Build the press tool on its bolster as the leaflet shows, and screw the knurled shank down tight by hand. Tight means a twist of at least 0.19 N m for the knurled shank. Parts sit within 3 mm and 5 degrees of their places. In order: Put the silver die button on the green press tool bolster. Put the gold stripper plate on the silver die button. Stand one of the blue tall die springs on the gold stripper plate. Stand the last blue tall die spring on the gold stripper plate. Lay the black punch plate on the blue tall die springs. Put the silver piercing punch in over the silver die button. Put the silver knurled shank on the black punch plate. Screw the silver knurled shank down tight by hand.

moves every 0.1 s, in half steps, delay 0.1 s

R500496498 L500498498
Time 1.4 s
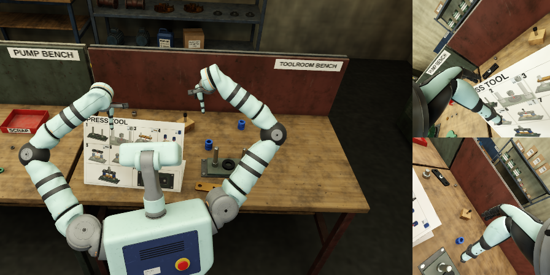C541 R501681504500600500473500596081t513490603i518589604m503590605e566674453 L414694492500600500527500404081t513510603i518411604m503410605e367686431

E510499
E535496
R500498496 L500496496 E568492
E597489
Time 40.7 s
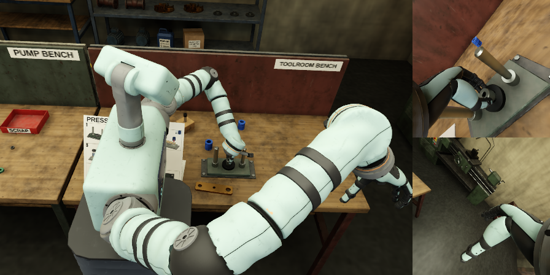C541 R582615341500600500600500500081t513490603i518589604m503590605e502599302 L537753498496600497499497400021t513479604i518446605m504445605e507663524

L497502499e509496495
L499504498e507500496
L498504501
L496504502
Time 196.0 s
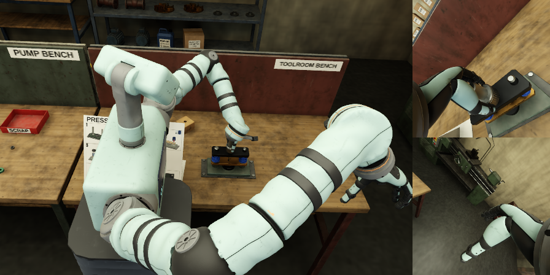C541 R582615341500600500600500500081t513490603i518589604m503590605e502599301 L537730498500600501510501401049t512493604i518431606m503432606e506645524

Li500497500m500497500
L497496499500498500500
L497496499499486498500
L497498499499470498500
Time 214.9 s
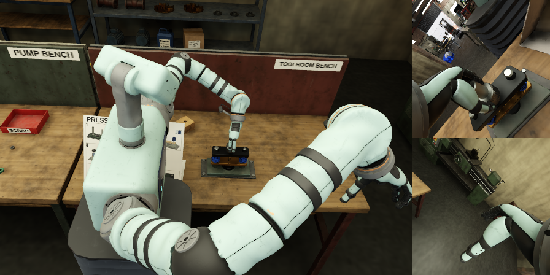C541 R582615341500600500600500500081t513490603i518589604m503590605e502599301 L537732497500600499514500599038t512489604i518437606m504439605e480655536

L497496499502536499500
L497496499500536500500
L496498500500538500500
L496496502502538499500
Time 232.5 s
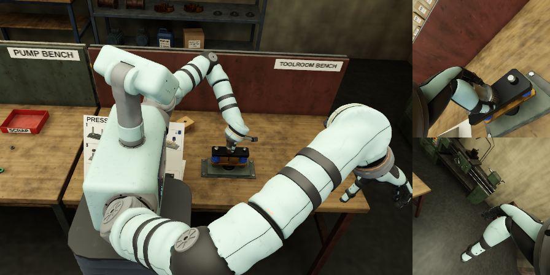C541 R582615341500600500600500500081t513490603i518589604m503590605e502599301 L537732499500600501511501401037t514489604i518439606m503440606e506647525

L500496496499508498500t498467490i499524492
L500496496500510500500m501514495
L500496496500514500500
L500496496499514498500
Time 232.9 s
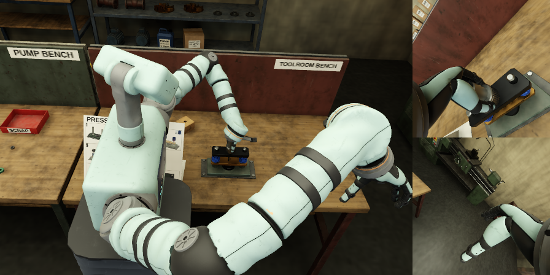C541 R582615341500600500600500500081t513490603i518589604m503590605e502599301 L537732499500600501506501400036t514489604i518440606m503440606e506646525

L499496494497510499500
hold
hold
hold
L500498496500506500500
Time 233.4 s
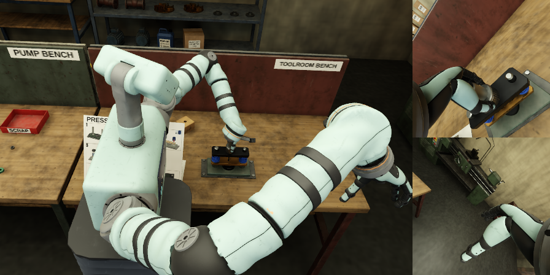C541 R582615341500600500600500500081t513490603i518589604m503590605e502599301 L537732499500600500501500400036t514489604i518440606m503440606e505646525

L500498496500508500500t497467490
L500498496499512498500
L500498496499514498500
L499498494499512498500
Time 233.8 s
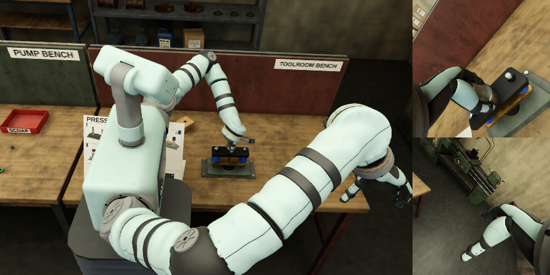C541 R581615341500600500600500500081t513490603i518589604m503590605e502599301 L537732499500600501496501400036t514489604i518440606m503440606e505646525

L500498496499510498500
L500496496498508501500
hold
hold
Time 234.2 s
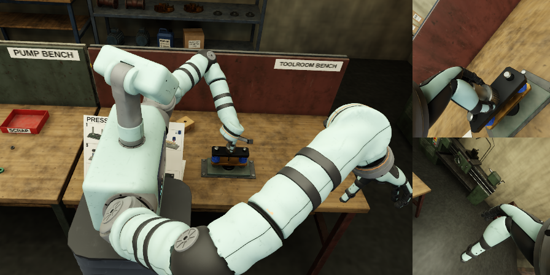C541 R582615341500600500600500500081t513490603i518589604m503590605e503599301 L537732499500600501491501400036t514489604i518440606m503440606e504645526

L499498494499506498500t496467490
L499498494499508498500
L500498496499512498500
L500498496500516500500
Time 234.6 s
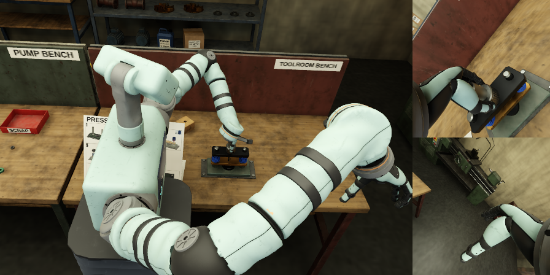C541 R582615341500600500600500500081t513490603i518589604m503590605e502599301 L537732499500600501489501401036t514489604i518440606m503440606e504645526

L500498496500514500500
L498498496497510499500
Lt495467490
L500498496500504500500
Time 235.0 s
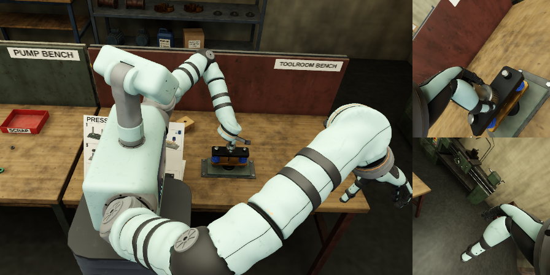C541 R582615341500600500600500500081t513490603i518589604m503590605e503599301 L537732499500600501481501402036t514489604i518440606m503440606e503645526

hold
hold
L498498496499506498500
L499498494499510498500t493467490
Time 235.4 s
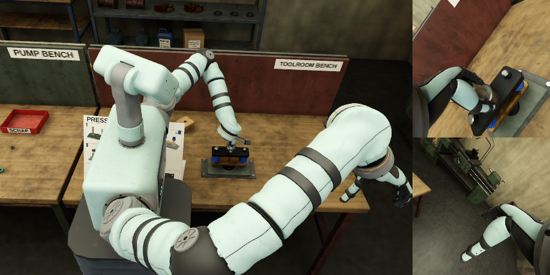C541 R582615341500600500600500500081t513490603i518589604m503590605e503599301 L537732499500600501480501402036t514489604i518440606m503440606e503645526

L499498494500512500500e504486498
L500498496498516501500e504480495
L500498496498514501500
L497498495500510500500e506488494
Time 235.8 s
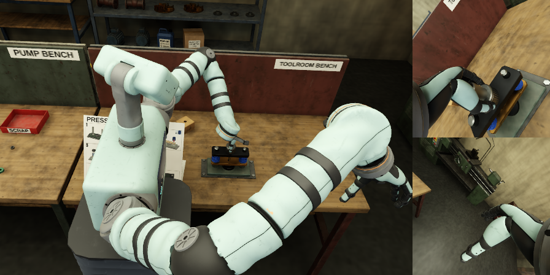C541 R582615341500600500600500500081t513490603i518589604m503590605e503599301 L537732499500600501474501403036t514489604i518440606m503440606e503643526

L495498496500508500500
hold
Lt492467489
hold
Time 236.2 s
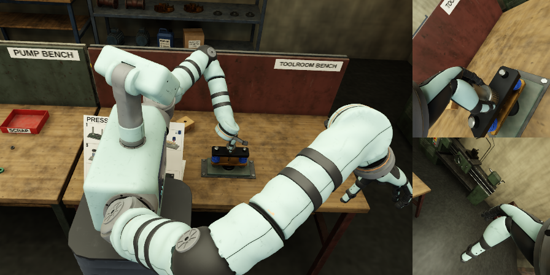C541 R582615341500600500600500500081t513490603i518589604m503590605e502599301 L538732499500600501470501405036t514489604i518440606m503440606e504641525

Lt497475494i500517495m501511496
Lt497491499i500506499m500504499
Lt500501500i499500500m500499500
Lt499502500i499499500m500499500
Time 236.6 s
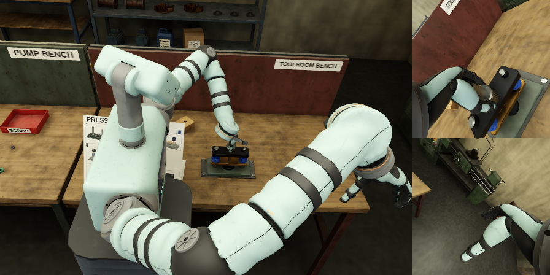C541 R582615341500600500600500500081t513490603i518589604m503590605e502599301 L537732499500600501470501405037t516489604i518439606m503439606e504641525

Lt499502500i500499500m500499500
Lt499502500i500499500m500498500
Lt499504500i500494500m500494500
Lt499507500i500488499m501488499
Lt498504500i500489499m501491499
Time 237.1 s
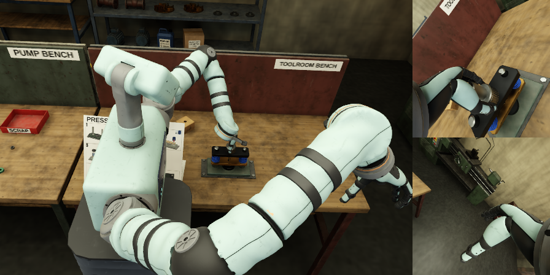C541 R582615341500600500600500500081t513490603i518589604m503590605e502599301 L537732498500600501469500405045t515492605i518435606m503435606e504641525

Li500494500
Lt499499500i500499500m500499500
Li500501500
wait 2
L497490499500496500500
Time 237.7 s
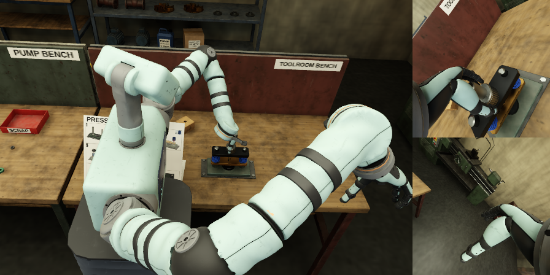C541 R582615341500600500600500500081t513490603i518589604m503590605e502599301 L537732498500600500469500405057t513495605i518426605m504426605e504641525

L497482499500490500500
L497476499500484500500
L497472499500480500500
L499464498500476500500
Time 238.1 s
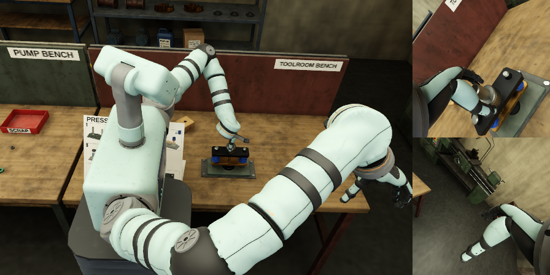C541 R582615341500600500600500500081t513490603i518589604m503590605e502599301 L537728498500600500478500402057t513495605i518426605m503426605e503639525

L499458498500472500500
L500458500502470499500
L500460500502468499500
L502458499500468500500
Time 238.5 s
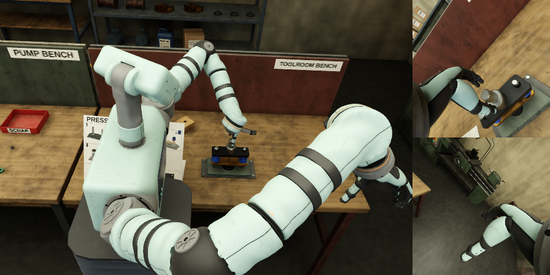C541 R582615341500600500600500500081t513490603i518589604m503590605e502599301 L537720498501600500500500400057t513495605i518426605m503426605e503636525

L506456499500470500500
L511454499501474502500
L516452496500476500500
L525454491500480500500
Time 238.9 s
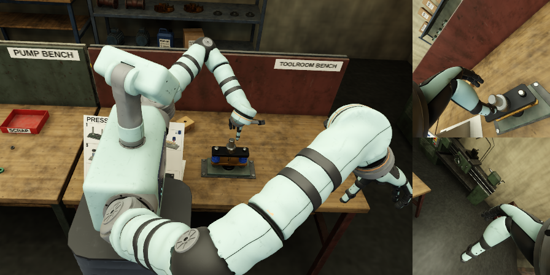C541 R582615341500600500600500500081t513490603i518589604m503590605e502599301 L539710498500600500522500402057t513495605i518426605m503426605e503632524

L532460492500484500500
L536464492500486500500
L540468490500488500500
L542470489502490499500
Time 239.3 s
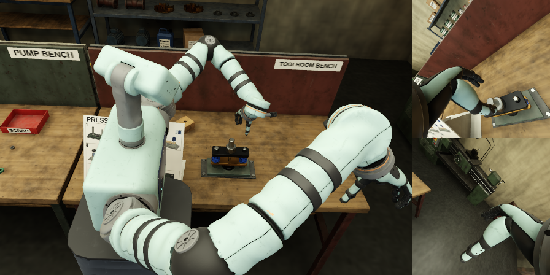C541 R582615341500600500600500500081t513490603i518589604m503590605e502599301 L547702496500600500534500406057t513495605i518426605m503426605e506629521

L542472489502492499500
L542476489500494500500
L544478490500494500500
L543478488
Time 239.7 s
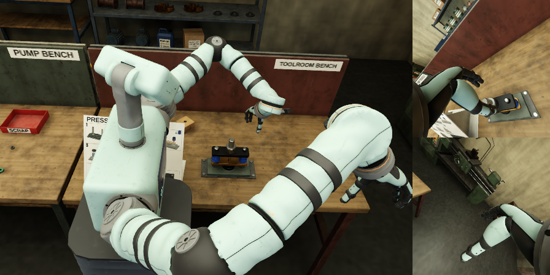C541 R582615341500600500600500500081t513490603i518589604m503590605e502599301 L557697493499600500540500408057t513495605i518426605m503426605e512627515

L542480489501498497500
L537484489501498497500
L531488490
L523492492
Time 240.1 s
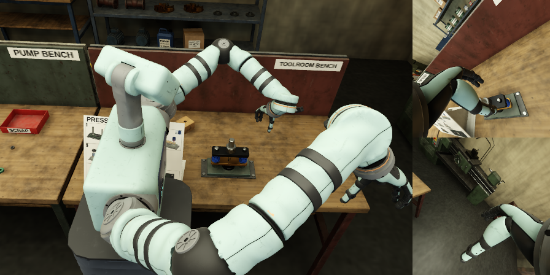C541 R582615341500600500600500500081t513490603i518589604m503590605e502599301 L567693491500600500542500409057t513495605i518426605m503426605e518626509

L515494494
L505496497
hold
hold
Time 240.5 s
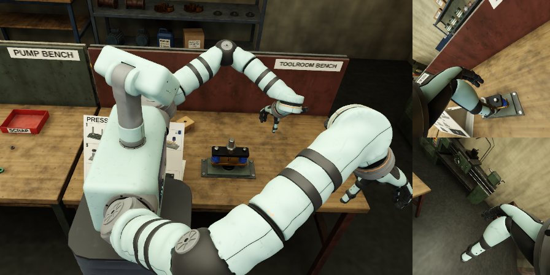C541 R582615341500600500600500500081t513490603i518589604m503590605e502599301 L570693490500600500542500409057t513495605i518426605m503426605e521626506

hold
hold
L498498501
hold
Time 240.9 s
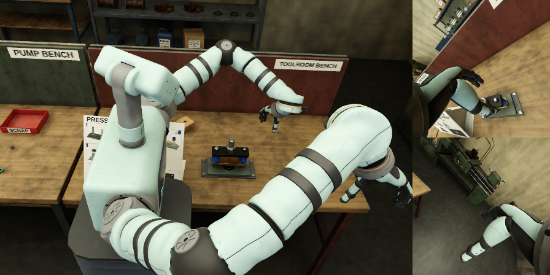C541 R582615341500600500600500500081t513490603i518589604m503590605e502599301 L570693490500600500542500409057t513495605i518426605m503426605e521626506

hold
hold
hold
hold
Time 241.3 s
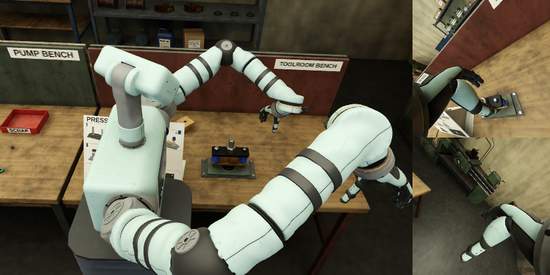C541 R582615341500600500600500500081t513490603i518589604m503590605e502599301 L570693490500600500542500409057t513495605i518426605m503426605e521626506

done
